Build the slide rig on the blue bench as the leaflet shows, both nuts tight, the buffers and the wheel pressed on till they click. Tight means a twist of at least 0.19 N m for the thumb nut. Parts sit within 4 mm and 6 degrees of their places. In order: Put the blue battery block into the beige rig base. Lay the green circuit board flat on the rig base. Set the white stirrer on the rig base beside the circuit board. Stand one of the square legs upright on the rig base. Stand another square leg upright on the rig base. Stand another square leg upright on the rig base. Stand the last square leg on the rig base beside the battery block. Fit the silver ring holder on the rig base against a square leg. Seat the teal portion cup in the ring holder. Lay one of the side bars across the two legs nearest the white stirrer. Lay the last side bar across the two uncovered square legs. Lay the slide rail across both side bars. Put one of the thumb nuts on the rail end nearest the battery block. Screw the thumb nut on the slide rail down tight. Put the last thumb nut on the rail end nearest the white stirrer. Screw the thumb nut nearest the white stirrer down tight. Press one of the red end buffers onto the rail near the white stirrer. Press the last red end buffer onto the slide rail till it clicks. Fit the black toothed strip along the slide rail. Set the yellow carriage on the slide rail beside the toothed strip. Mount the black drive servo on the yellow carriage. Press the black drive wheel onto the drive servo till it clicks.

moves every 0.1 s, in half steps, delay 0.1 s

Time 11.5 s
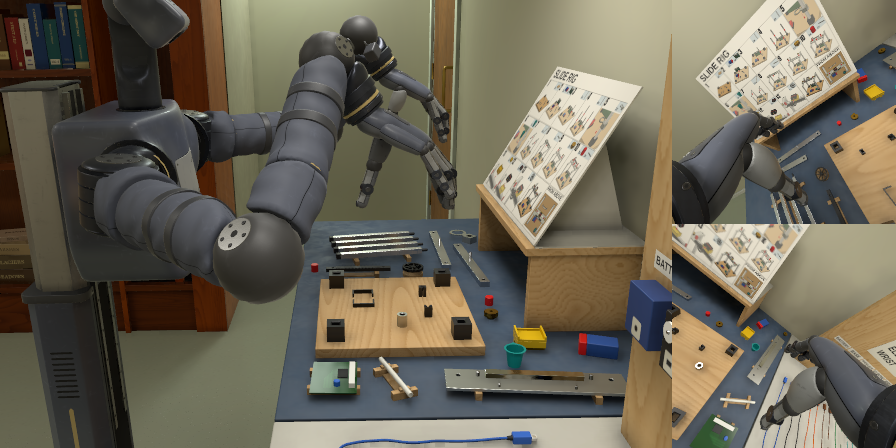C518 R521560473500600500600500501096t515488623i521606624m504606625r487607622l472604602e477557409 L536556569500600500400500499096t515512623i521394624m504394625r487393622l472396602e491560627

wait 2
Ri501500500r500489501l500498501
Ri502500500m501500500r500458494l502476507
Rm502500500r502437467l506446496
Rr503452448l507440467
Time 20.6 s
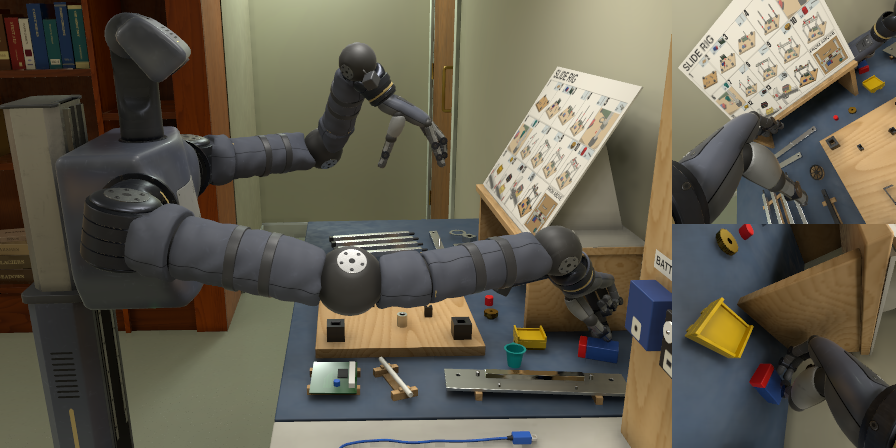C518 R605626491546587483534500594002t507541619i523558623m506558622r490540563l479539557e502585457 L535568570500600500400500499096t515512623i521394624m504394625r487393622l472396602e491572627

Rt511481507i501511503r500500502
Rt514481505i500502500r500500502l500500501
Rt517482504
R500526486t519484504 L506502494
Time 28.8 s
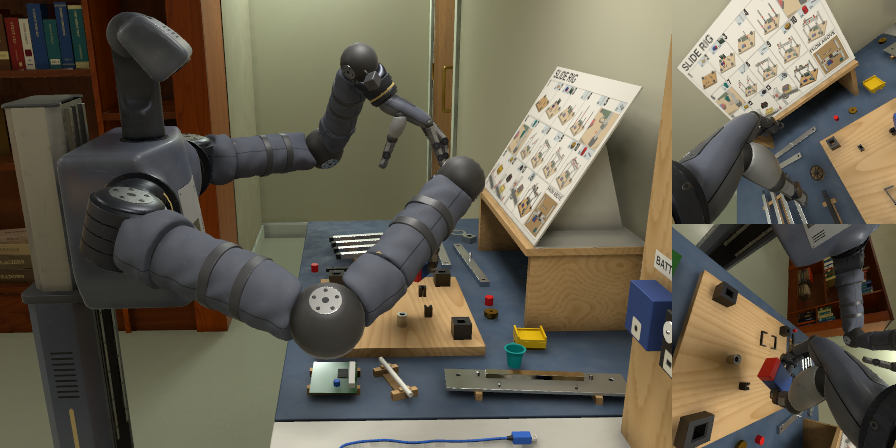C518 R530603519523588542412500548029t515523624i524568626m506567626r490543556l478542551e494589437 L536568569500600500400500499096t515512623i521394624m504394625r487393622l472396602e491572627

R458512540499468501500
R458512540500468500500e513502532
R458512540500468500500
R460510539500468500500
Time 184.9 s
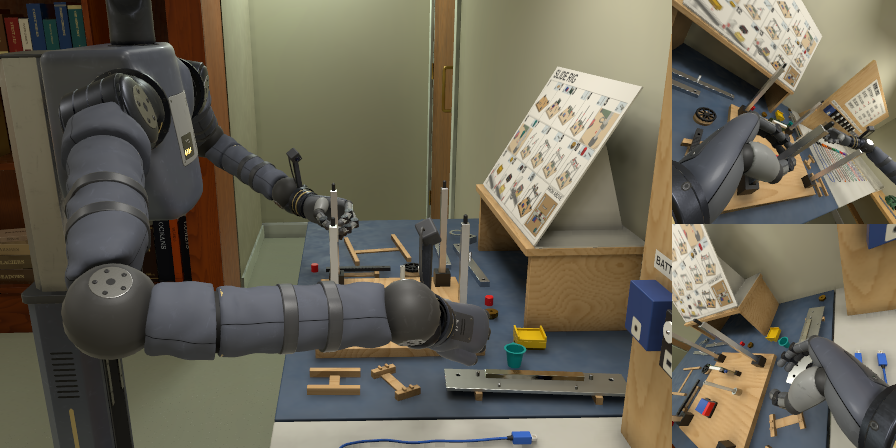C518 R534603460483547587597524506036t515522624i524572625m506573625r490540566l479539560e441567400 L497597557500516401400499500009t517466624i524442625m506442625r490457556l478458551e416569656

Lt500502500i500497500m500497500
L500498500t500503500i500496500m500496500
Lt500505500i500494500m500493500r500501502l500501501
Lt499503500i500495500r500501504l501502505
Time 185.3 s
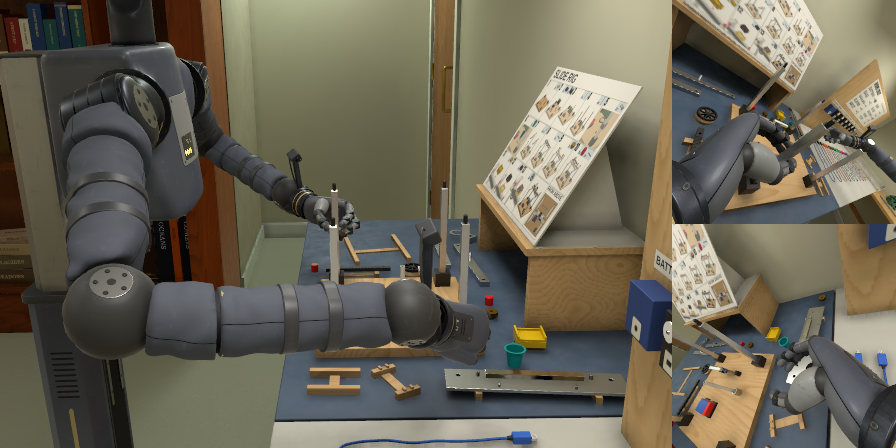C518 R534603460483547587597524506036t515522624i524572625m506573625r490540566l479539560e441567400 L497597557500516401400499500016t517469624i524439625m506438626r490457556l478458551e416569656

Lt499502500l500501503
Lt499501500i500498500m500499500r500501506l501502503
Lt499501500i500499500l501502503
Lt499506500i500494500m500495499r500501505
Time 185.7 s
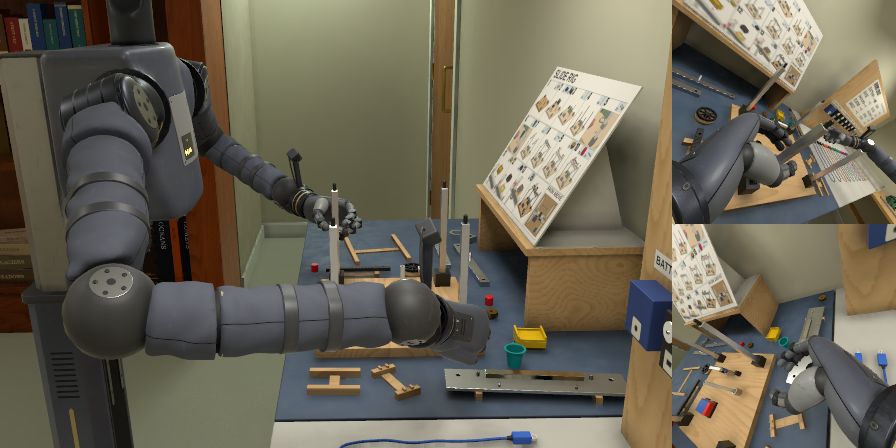C518 R534603460483547587597524506036t515522624i524572625m506573625r490540566l479539560e441567400 L497597557500516401400499500024t516472624i524434625m506433626r490459562l478461556e417569656

Lr500500502
L501498499m500496500r500500502l500500501
Lr500500501l500500501
hold
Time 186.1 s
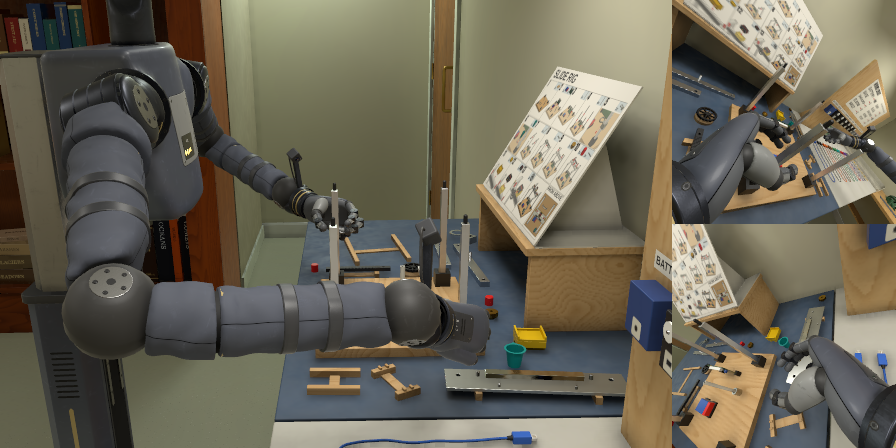C518 R534603460483547587597524506036t515522624i524572625m506573625r490540566l479539560e441567400 L497597557500516401400499500034t515478624i524429625m506428625r490460566l479462558e417569656

Ll500499501
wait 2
L499498518
L501496537
L509494551
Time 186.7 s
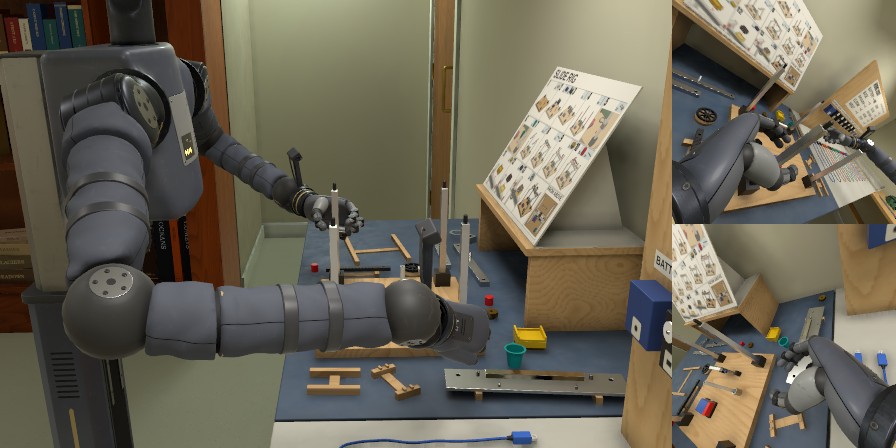C518 R534603460483547587597524506036t515522624i524572625m506573625r490540566l479539560e441567400 L497597559500516401400499499035t515478624i524428625m506428625r490460566l479461559e416566658

L521492556t500501500
L537488550507498501500
L550484537516496504500t500502500i500498500m500498500
L550484523520494505500
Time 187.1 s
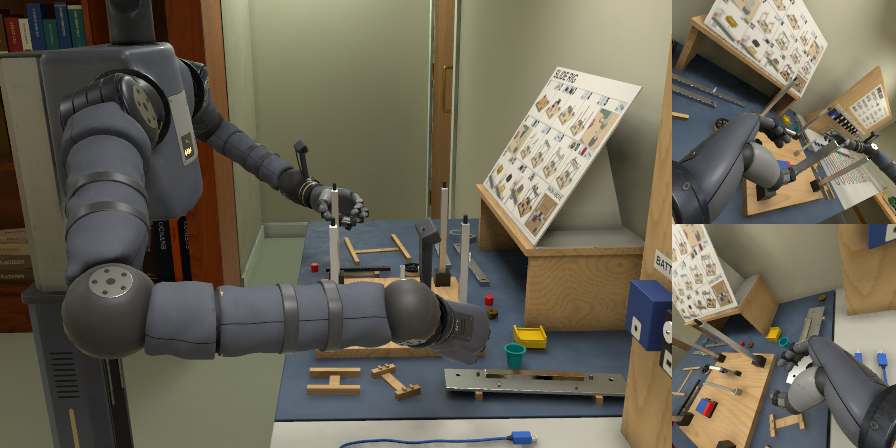C518 R534603460483547587597524506036t515522624i524572625m506573625r490540566l479539560e441567400 L503594570501520402400498499035t515479624i524428625m506428625r490460566l479461559e420557662

L548486516523492505500
L538488512518492504500t500502500i500498500m500499500
L527492510514494503500i500499500m500499500
L517496505510498501500
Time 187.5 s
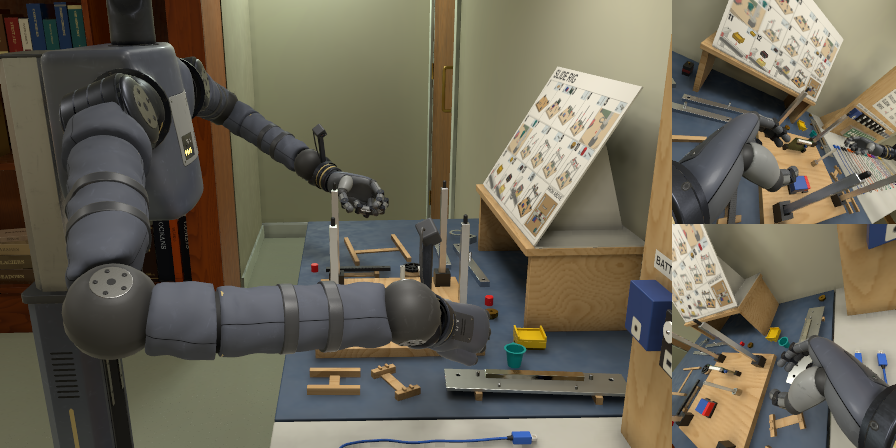C518 R534603460483547587597524506036t515522624i524572625m506573625r490540566l479539560e441567400 L512592574505533406400495493040t515480624i524426625m506426625r490460566l479461559e428548664

L516494504507498501500
L516496504507496501500
L516496504509498503500
L513496504509498503500
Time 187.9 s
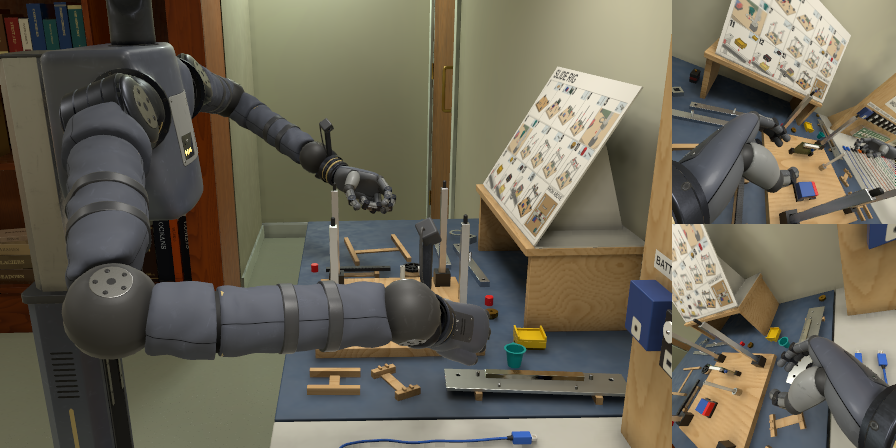C518 R534603460483547587597524506036t515522624i524572625m506573625r490540566l479539560e441567400 L516592575506539408401494491041t515481624i524425625m506425625r490460566l479461559e432543664

L516494507508496500500t500501500i500499500m500499500
L514496505507498501500
L516498510509498503500
L516498510509498503500
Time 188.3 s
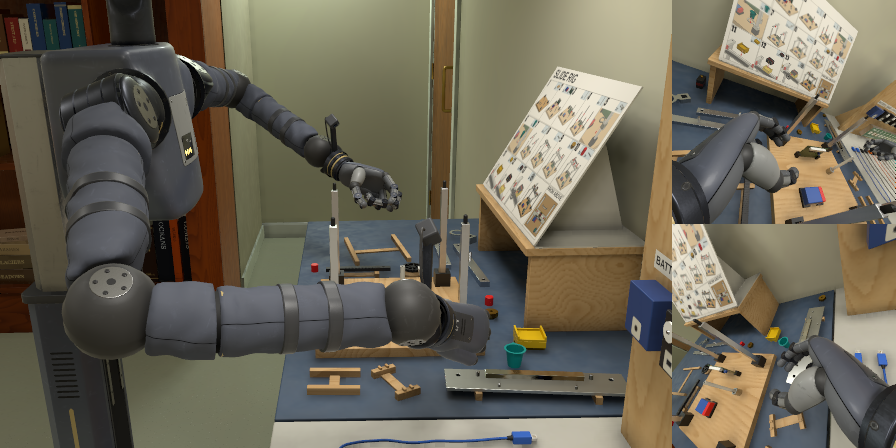C518 R534603460483547587597524506036t515522624i524572625m506573625r490540566l479539560e441567400 L519591576507545411401493489042t515482624i524425625m506425625r490460566l479461559e436538664

L514498511509498503500
L514498511509496503500
L514496511508496500500
L514498511510498501500t500501500i500499500m500499500
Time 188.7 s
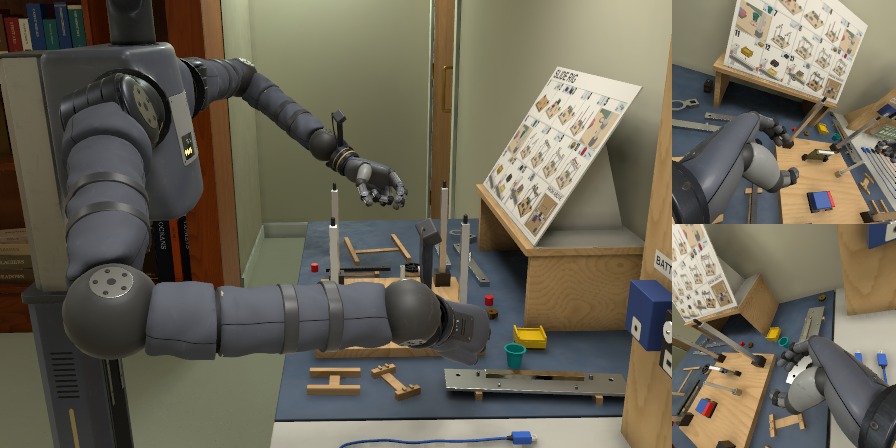C518 R534603460483547587597524506036t515522624i524572625m506573625r490540566l479539560e441567400 L523591579509550414401492486042t515482624i524425625m506424625r490460566l479461559e440531664

L519500515511498503500
L521500518511496503500i500499500m500499500
L523502519511496503500
L523500519511496503500e520474491
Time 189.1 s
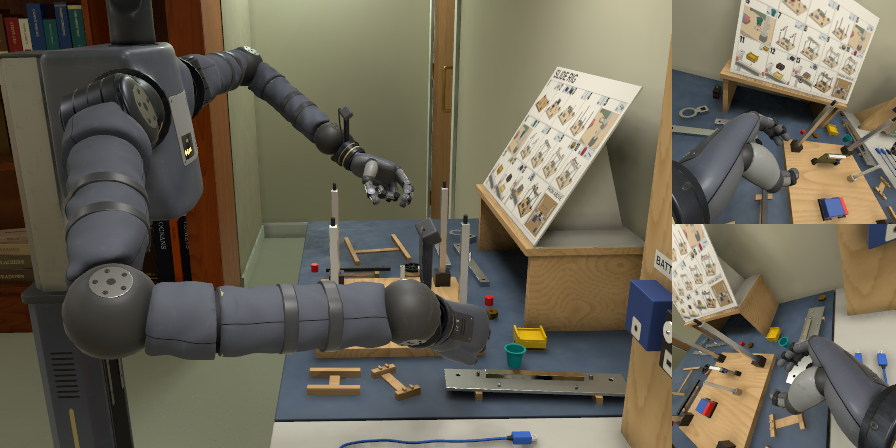C518 R534603460483547587597524506036t515522624i524572625m506573625r490540566l479539560e441567400 L527591583510557418402492483044t515483624i524424625m506423625r490460566l479461559e444524662

L524500521514494503500t500502500i500499500m500499500e511482494
L526500522517494503500e513486493
L529500522517496505500i500499500m500499500e517482491
L533498526520496505500t501502500i500498500m500498500e521478490
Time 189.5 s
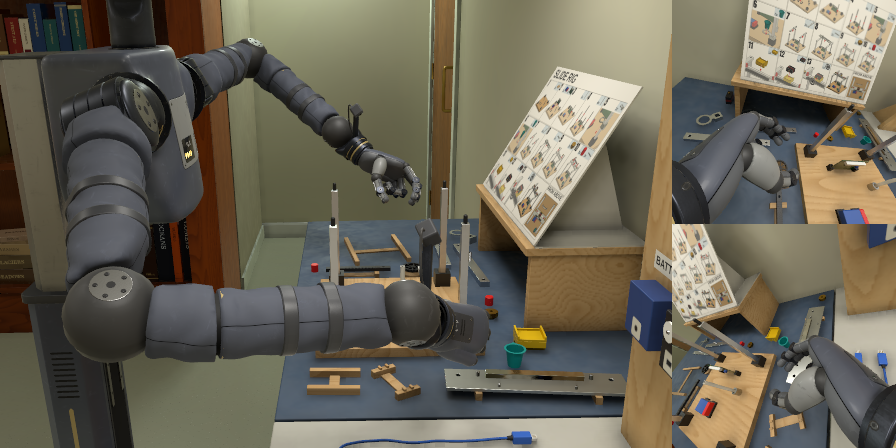C518 R534603460483547587597524506036t515522624i524572625m506573625r490540566l479539560e441568399 L532591588511566426403492478047t514484624i524423625m506423625r490460566l479461559e448520661

L542502535523492505500e528476485
L550502540526490505500t500502500i500498500m500498500e534474483
L552504542530490507500e536480480
L550504543530490507500t500502500i500498500m500498500e532492484
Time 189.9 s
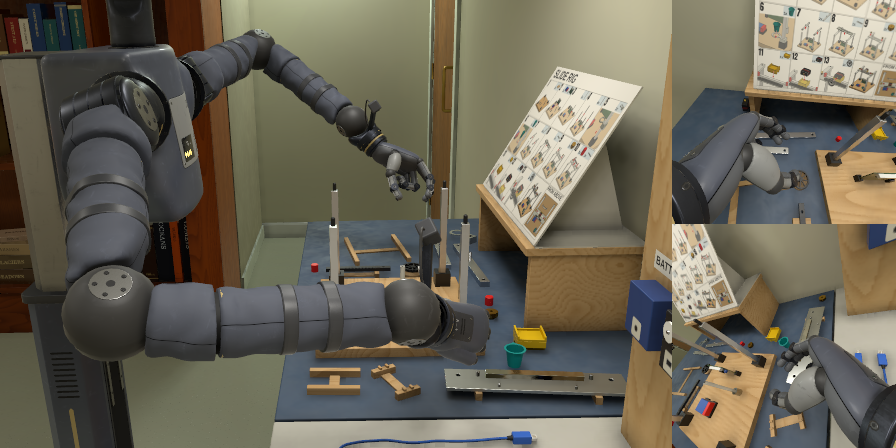C518 R534603460483547587597524506036t515522624i524572625m506573625r490540566l479539560e441567399 L542592596512578439405492471051t515486624i524421625m506420625r490460566l479461559e455515657

L540512550527492507500e523508491
L533518558524492507500i500498500e514518497
L529526562523492505500m500499500e511524497
L531526560524492504500t500502500i500498500m500498500e515526496
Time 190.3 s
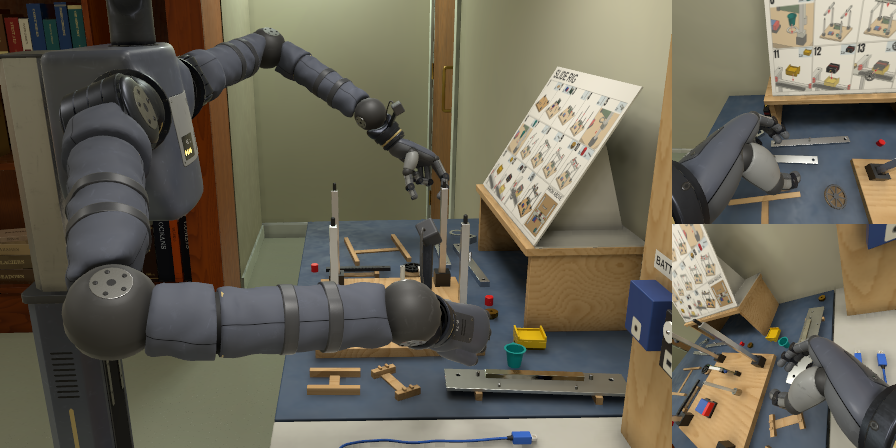C518 R534603460483547587597524506036t515522624i524572625m506573625r490540566l479539560e441568399 L550596608511589456407493464054t515487624i524419625m506419625r490460566l479461559e459518655

L535524559524492504500i500499500m500499500e521526493
L538522559523492505500i500499500m500499500e523526491
L535526559523492505500m500499500e520530491
L532526562524492504500t500502500i500498500m500498500e522528488
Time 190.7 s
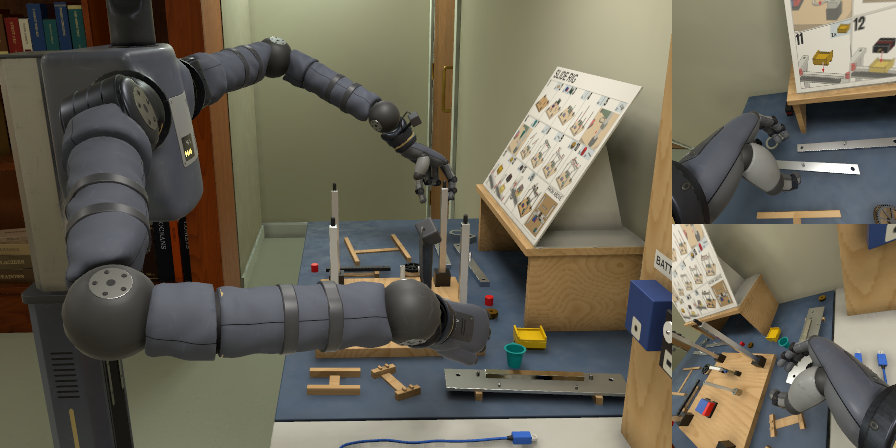C518 R534603460483547587597524506036t515522624i524572625m506573625r490540566l479539560e441567399 L558601622509596473409496458057t515489624i524417625m507417625r490460566l479461559e463524654

L531526560524492504500
L532528556521492504500
L533536543517494503500
L534544528511496503500e535534475
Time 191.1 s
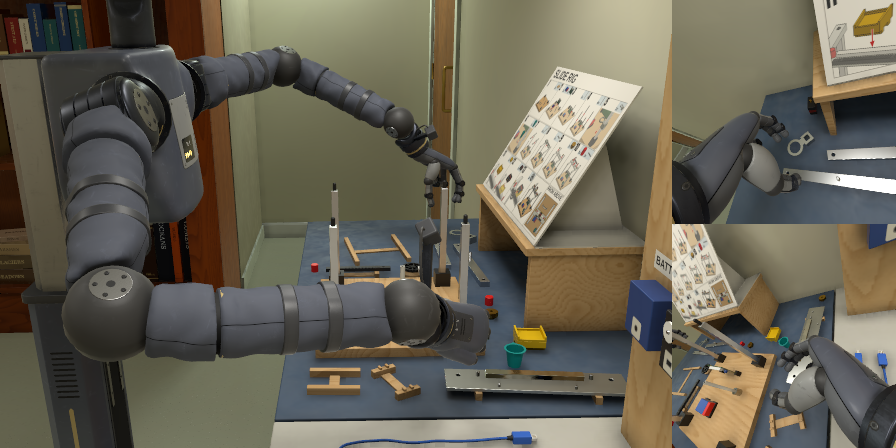C518 R534603460483547587597524506036t515522624i524572625m506573625r490540566l479539560e441568399 L565608636506599489412500452060t515491624i524416625m507416625r490460566l479461559e470528649

L534546514
L528544505
L523532500
L517520500
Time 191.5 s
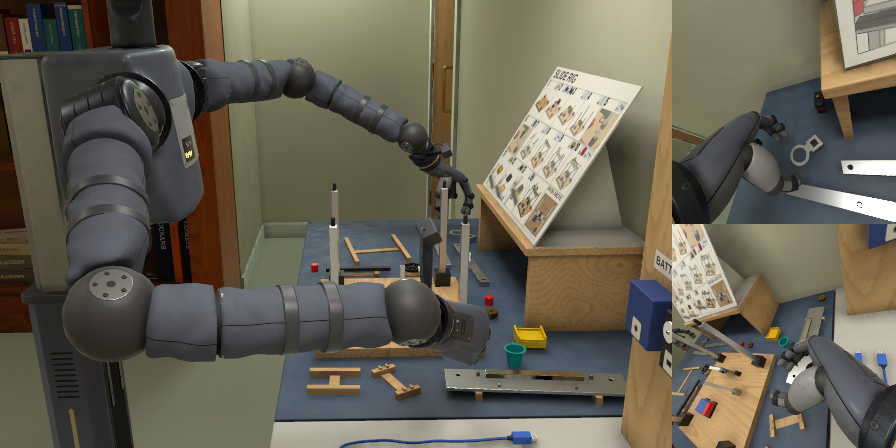C518 R534603460483547587597524506036t515522624i524572625m506573625r490540566l479539560e441568399 L571618638505600493413501451060t515491624i524416625m507416625r490460566l479461559e477535644

L508508500
hold
hold
hold
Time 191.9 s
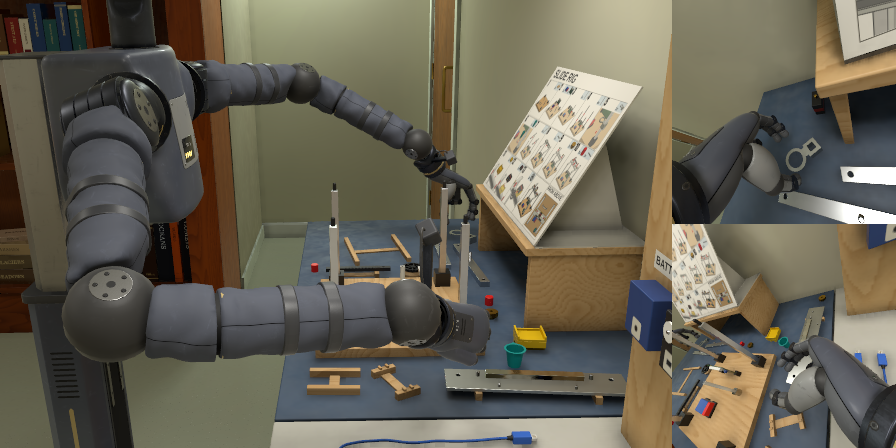C518 R534603460483547587597524506036t515522624i524572625m506573625r490540566l479539560e441568399 L573620638505600493413501451060t515491624i524416625m507416625r490460566l479461559e478536643

L500500500
L500504500
L500510500
L501516501
L501520501t500499500i500501500m500501500
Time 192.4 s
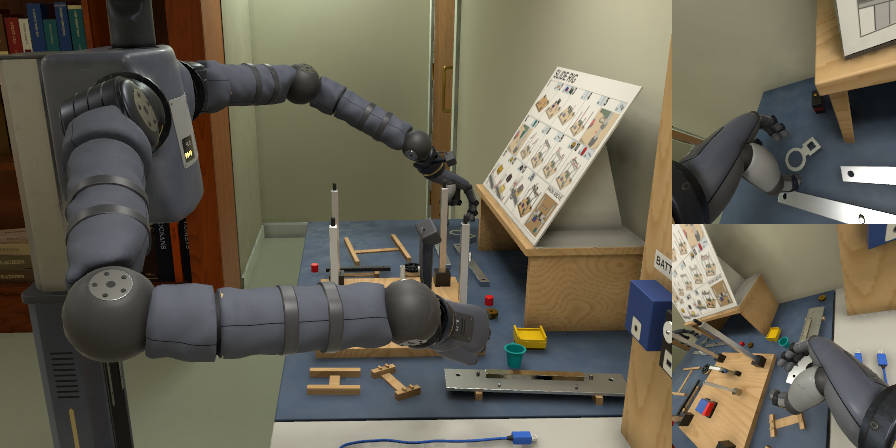C518 R534603460483547587597524506036t515522624i524572625m506573625r490540566l479539560e441568399 L573621638505600493413501451060t515491624i524416625m507416625r490460566l479461559e478537642

L500522500
L497520500
L499518501
L500516500
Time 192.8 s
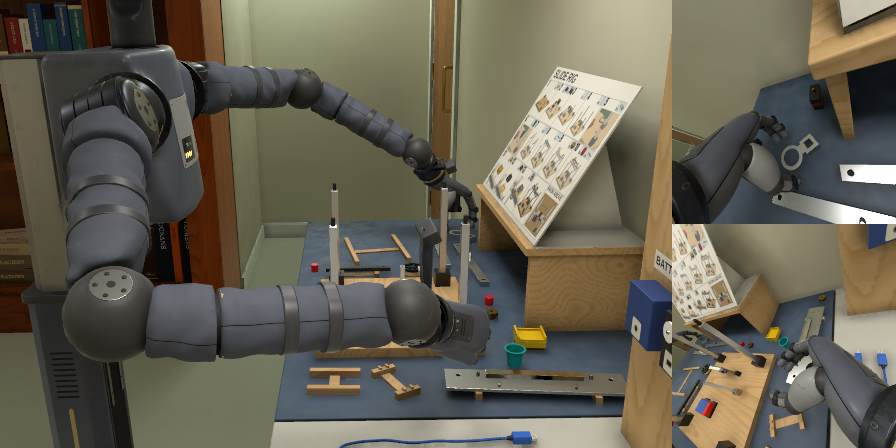C518 R534603460483547587597524506036t515522624i524572625m506573625r490540566l479539560e441568399 L573626639505600493413501451059t515490624i524416625m507416625r490460566l479461559e479539641

L500512500
L500506500
hold
hold
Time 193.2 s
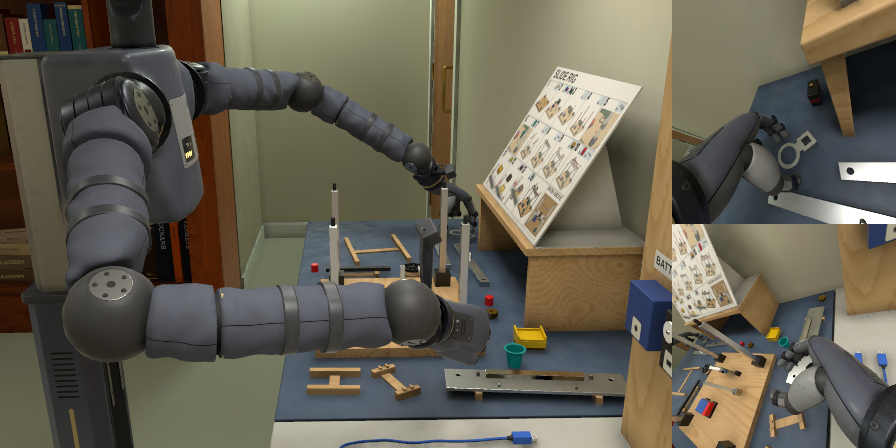C518 R534603460483547587597524506036t515522624i524572625m506573625r490540566l479539560e441568399 L573628639505600493413501451059t515490624i524416625m507416625r490460566l479461559e479540641

hold
Lt500491500i500509500m500509500
Lt500487500i500512500m500512500
Lt500488500i500512500m500512500
Lt500498500i499501500m500501500
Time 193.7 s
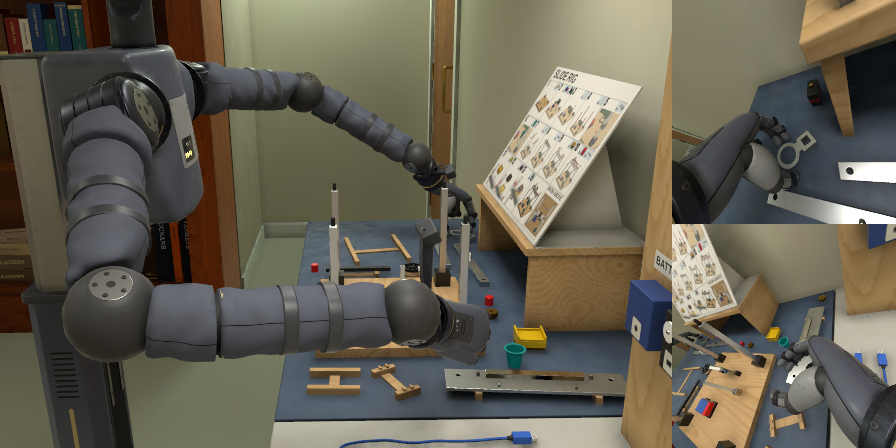C518 R534603460483547587597524506036t515522624i524572625m506573625r490540566l479539560e441568399 L573628639505600493413501451039t515480624i524426625m507426625r490460566l479461559e479541641

Lt501495499i499502499m500502499r500500498l500500499
Lt501490498i499504499m500504498r500500497l501500497
L500502500r500500497
Lt500491499i500506500m500505499r500500497l501499497
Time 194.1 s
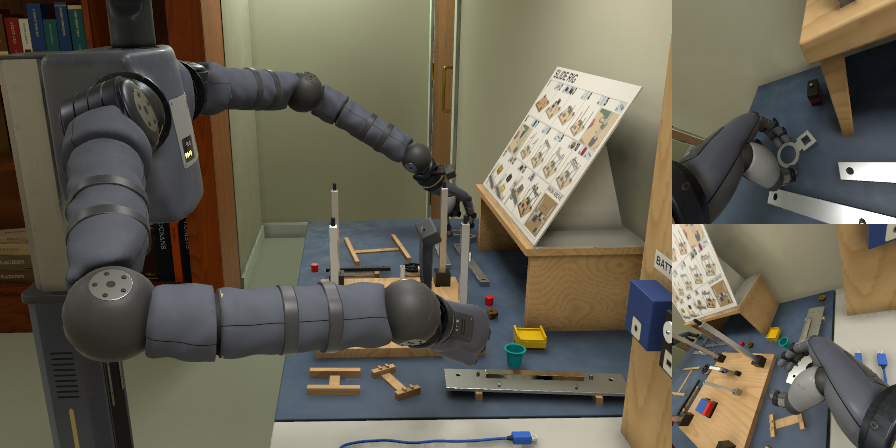C518 R534603460483547587597524506036t515522624i524572625m506573625r490540566l479539560e441568399 L573628639505600493413501451035t515478624i523428625m507428625r490460564l479461557e479541641

L500500500i500506499r500500497
Lt501490499i499507499m499506499r500500497l500500498
Lt501494499i500504500m500504500r500500497l500500498
L500498500t500495499i500504500m500504500l500500498
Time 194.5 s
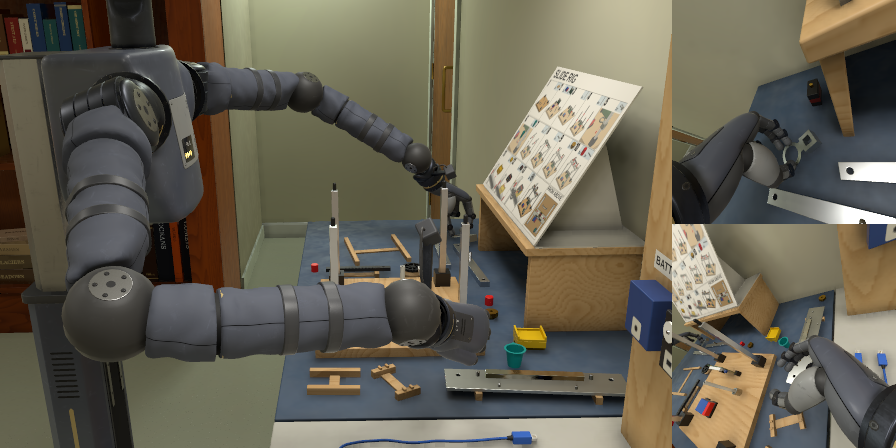C518 R534603460483547587597524506036t515522624i524572625m506573625r490540566l479539560e441568399 L573628639505600493413501451022t515470623i523433625m506434624r490460560l479460554e479541641

L500494500t500498500i500503500m500501500r500499497l500499498
L499490501t500501500i500502499m500499500r500499498
L499486501t500502500i500501499m500498500r500498499
L500484500i500499500m500498501r500499501l500500501
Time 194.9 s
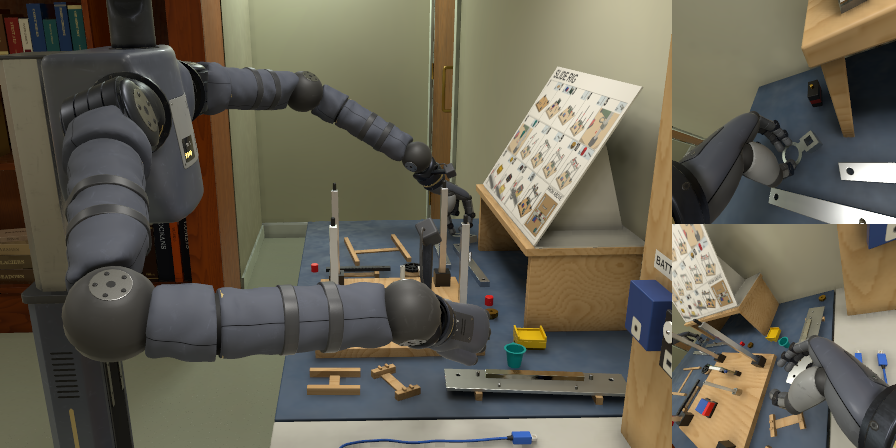C518 R534603460483547587597524506036t515522624i524572625m506573625r490540566l479539560e441568399 L573627639505600493413501451020t515470623i524434625m506435624r490459558l479459552e479540641

L499484499t500505501i500497501m500496501r500501508l500502507
L499486499m500497501
L499486501r500501505
L499486501i500499500r500500502e497486503
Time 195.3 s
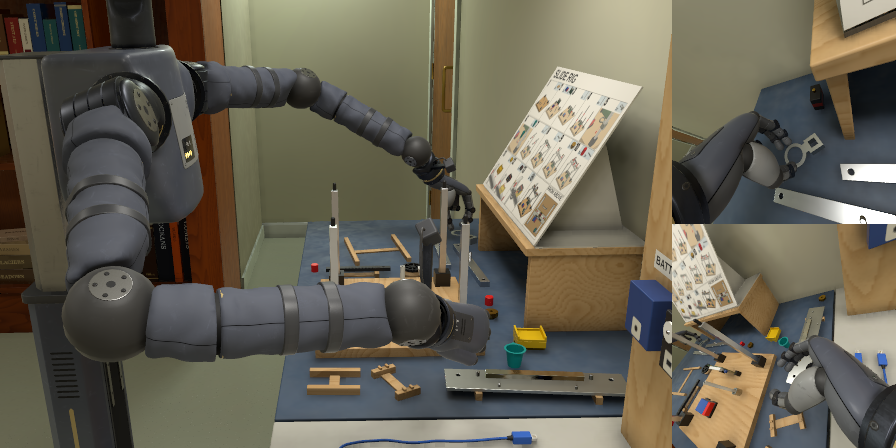C518 R534603460483547587597524506036t515522624i524572625m506573625r490540566l479539560e441568399 L573623639505600493413501451028t515475624i524432625m506431625r490460565l478461558e478538642

L500488500
L499490499
L497494500
L499496501
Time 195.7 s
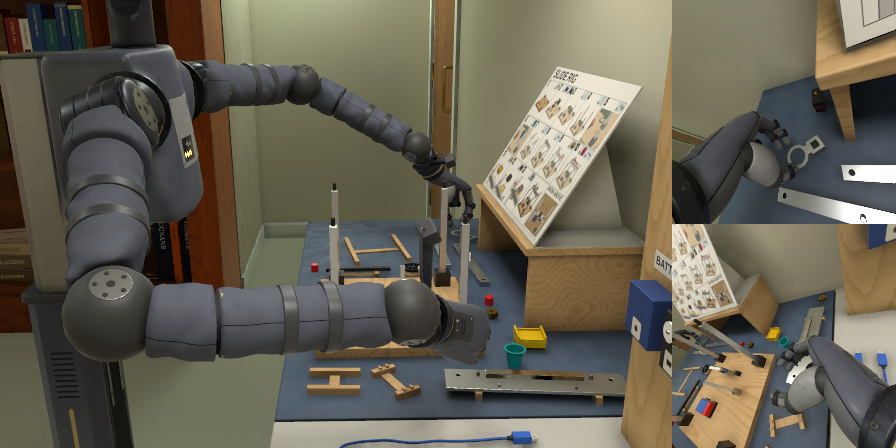C518 R534603460483547587597524506036t515522624i524572625m506573625r490540566l479539560e441568399 L572621639505600493413501451029t515475624i524431625m506431625r490460566l478461559e477536643

L500498500
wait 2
L501500499t500502500i500498500m500498500
L501502499500502500500t500504500i500496500m500496500
L503504497t500506500i500494500m500494500
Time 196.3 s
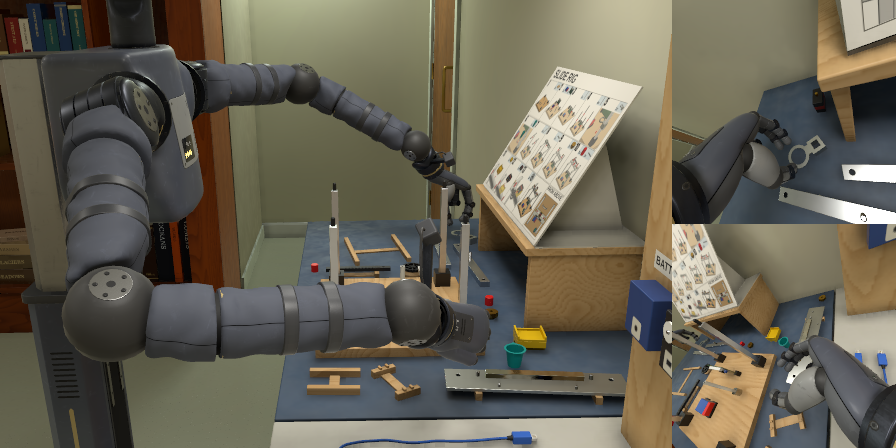C518 R534603460483547587597524506036t515522624i524572625m506573625r490540566l479539560e441568399 L573621639505600493413501451031t515476624i524430625m506430625r490460566l478461559e478536643

L504504496500502500500t500504500i500497500m500496500
L504504496500504500500t500507500i500494500m500493500
L504504496t500504500i500497500m500497500
L503504497500502500500t500507500i500493500m500494500
